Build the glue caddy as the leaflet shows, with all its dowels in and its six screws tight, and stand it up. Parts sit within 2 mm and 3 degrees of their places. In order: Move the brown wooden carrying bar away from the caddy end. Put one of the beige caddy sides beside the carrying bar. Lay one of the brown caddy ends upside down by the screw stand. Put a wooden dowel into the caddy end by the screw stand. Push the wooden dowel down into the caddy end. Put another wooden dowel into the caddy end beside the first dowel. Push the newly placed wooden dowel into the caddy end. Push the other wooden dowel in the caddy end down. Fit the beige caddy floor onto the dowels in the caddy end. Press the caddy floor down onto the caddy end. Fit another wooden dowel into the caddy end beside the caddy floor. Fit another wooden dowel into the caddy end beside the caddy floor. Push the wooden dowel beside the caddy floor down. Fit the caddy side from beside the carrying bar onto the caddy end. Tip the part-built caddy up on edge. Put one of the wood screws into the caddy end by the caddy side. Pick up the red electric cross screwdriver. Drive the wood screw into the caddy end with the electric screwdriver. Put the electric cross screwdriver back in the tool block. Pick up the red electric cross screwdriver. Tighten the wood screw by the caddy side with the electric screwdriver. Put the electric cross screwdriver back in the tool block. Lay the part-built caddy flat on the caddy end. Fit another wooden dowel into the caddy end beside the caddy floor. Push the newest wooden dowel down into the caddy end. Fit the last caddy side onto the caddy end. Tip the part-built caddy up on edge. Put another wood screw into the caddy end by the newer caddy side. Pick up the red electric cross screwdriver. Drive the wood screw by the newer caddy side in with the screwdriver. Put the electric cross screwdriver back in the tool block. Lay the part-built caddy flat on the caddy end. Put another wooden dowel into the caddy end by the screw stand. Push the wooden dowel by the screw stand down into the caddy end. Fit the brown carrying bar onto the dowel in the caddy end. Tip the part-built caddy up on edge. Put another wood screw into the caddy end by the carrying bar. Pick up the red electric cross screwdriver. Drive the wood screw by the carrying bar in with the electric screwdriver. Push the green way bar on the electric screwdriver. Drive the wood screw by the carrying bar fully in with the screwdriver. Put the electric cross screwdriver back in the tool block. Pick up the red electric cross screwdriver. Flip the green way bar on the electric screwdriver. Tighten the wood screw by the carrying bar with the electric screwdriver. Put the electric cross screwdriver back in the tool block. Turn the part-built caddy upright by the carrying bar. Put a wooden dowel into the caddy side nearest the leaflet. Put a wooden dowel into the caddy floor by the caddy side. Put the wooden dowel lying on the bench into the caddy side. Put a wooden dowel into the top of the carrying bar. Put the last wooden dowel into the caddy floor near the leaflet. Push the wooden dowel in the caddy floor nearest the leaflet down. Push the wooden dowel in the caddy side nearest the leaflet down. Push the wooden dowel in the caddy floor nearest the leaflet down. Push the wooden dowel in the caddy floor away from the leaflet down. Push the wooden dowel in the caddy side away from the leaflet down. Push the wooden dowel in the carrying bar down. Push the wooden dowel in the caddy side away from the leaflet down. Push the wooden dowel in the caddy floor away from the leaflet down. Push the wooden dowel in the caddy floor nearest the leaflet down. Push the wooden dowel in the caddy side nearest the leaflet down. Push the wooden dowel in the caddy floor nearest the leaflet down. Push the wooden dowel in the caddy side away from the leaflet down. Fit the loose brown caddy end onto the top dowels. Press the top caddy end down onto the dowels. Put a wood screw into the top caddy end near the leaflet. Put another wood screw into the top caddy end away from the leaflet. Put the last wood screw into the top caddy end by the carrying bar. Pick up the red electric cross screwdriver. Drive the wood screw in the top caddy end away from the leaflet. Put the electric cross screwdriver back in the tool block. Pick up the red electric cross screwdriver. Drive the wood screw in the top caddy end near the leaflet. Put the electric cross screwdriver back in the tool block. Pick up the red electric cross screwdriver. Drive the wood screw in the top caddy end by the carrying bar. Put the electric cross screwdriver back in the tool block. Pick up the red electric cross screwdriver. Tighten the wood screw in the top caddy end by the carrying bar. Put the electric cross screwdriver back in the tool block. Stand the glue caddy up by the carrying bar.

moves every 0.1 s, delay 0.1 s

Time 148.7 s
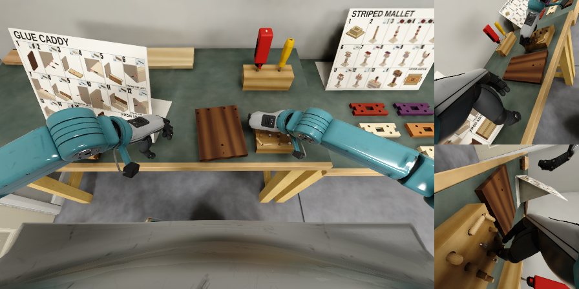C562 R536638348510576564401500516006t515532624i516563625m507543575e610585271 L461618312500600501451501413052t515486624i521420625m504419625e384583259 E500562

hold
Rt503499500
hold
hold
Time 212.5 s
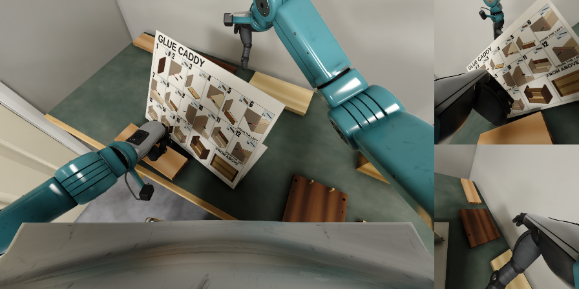C563 R517595375489599500495499600096t515464606i521629607m504630608e566573297 L466614307519594528470533410000t521456580i518452624m506457575e387591234 E500562

R537515503501512503500
R538515503501512503500
R537515503500513503500
R536517502500513503500
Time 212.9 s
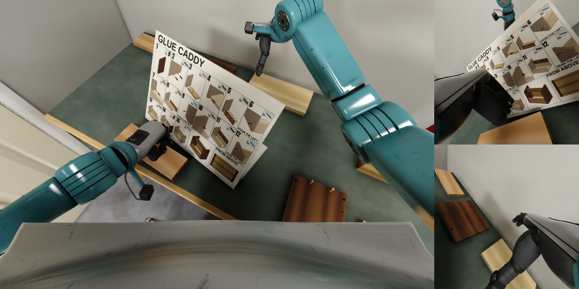C563 R532602377484599503513499599096t515464606i521629607m504630608e574578292 L466614307519594528470533410000t521456580i518452624m506457575e387591234 E500562

R535518501501512503500
R533520502501511502500t500501501i500499500m500499500
R530522503500510501500
R527525504500509501500
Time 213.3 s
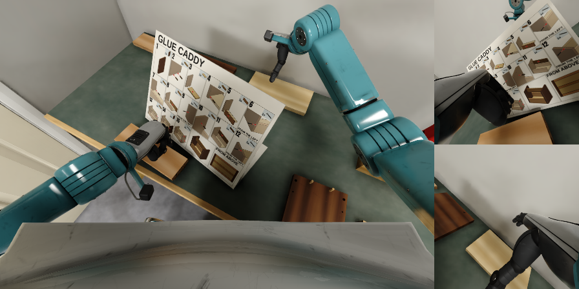C563 R547610378481598507531499595096t515464606i521629607m504630608e580582288 L466614307519594528470533410000t521456580i518452624m506457575e387591234 E500562

R525526506500508501500t500503502i500498502m500499501
R523529506500507500500t500503503i500497503m500497503
R520530505500507499500t500501501i500500501m500499500
R515529503500505499500t500499500i500500501m500499501e500503497
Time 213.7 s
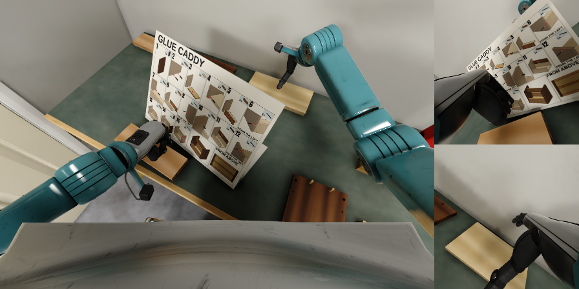C563 R558621380481598509542500591096t515466608i521627609m504628610e581584285 L466614307519594528470533410000t521456580i518452624m506457575e387591234 E500562

R509526502501503500500t500500501e500502498
R505521501t500502501i500497501m500499501e498503498
R501515501500500500500t500503503i500496503m500497503
R500510501t500502501i500497502m499500500
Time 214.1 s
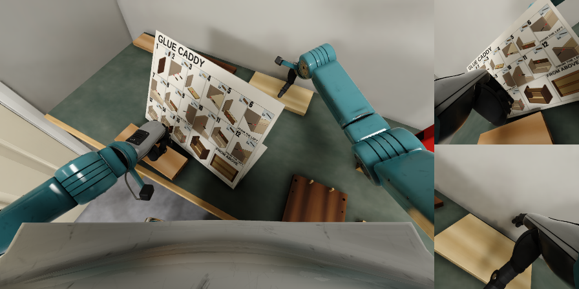C563 R563632381481598510547500588096t515467609i521626610m504627611e581586284 L466615307519594528470533410000t521456580i518452624m506457575e387591234 E500562

Rt500504502i500497502m500499500
Rt500504503
Rt500503502i500498501
hold
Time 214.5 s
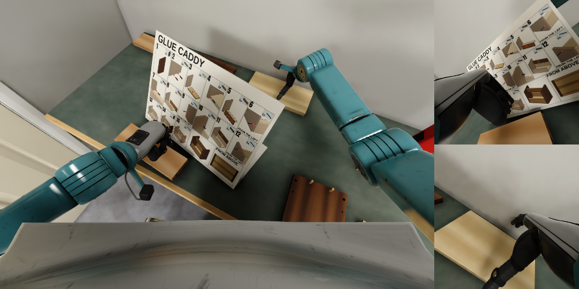C563 R563635382482598510546500589096t516472613i521622613m504625611e580586284 L466615307519594528470533410000t521456580i518452624m506457575e387591234 E500562

R500501500t500497499i500503499m500501501
R499503500t500498499i500501500m500501500
R499506500t500501501i500499501m500500501
R498509500t500503502i500497502m500498501
R498512500
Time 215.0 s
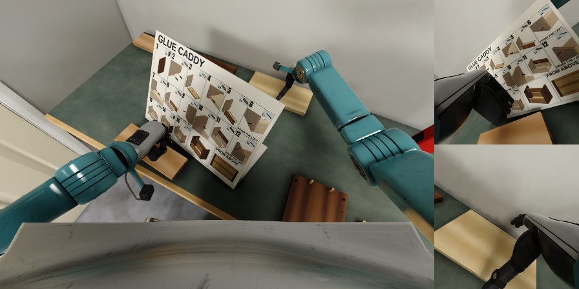C563 R563637382482598510547500589096t516472614i521622614m504625612e579586284 L466615307519594528470533410000t521456580i518452624m506457575e387591234 E500562

R497512501t500499500i500500501m500497503
R498512501t500499499i500499500m500499500
R499511501t500498499i500501500m500499501
R500510500m500499501
